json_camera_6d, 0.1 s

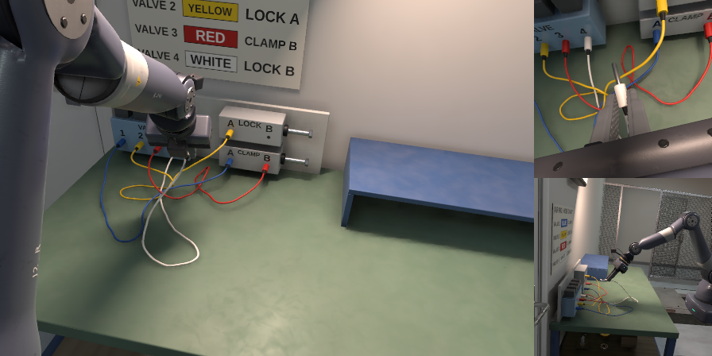R -163 -53 807, -5 34 94, 100 4 4, 12. Base. Camera 555, 6 -83 -56
{"arm": {"position": [-0.163, -0.053, 0.807], "rotation": [0.027, -0.940, 0.339, 0.998, 0.044, 0.041], "gripper": 0.012}, "base": [0.000, 0.000, 0.000]}

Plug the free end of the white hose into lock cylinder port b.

{"arm": {"position": [-0.110, -0.065, 0.803], "rotation": [0.083, -0.936, 0.341, 0.996, 0.083, -0.016], "gripper": 0.000}, "base": [0.000, 0.000, 0.000]}
